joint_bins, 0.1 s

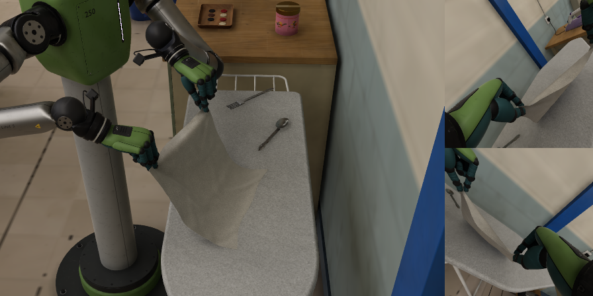R joints 29 79 -25 119 81 -43 4, 517 -309 1080, 27 18 -95, 82 47 32, 0, tips 14 41 125, 16 53 126, 6 45 63, -10 43 56, -22 42 51. L joints 47 2 -54 120 -2 -108 48, 494 -58 1086, 34 -4 -94, -93 13 -34, 0, tips 14 -38 126, 17 -51 126, 7 -45 63, -10 -43 56, -22 -42 51. Camera 1206 -1059 1924, -43 65 -62, 84 54 -1

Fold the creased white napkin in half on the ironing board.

143 120 127 135 116 102 151 0 128 128 128 128 128 128 128 128 128 128 128 128 128 128 128 143 135 133 122 156 131 127 0 128 128 128 128 128 128 128 128 128 128 128 128 128 128 128
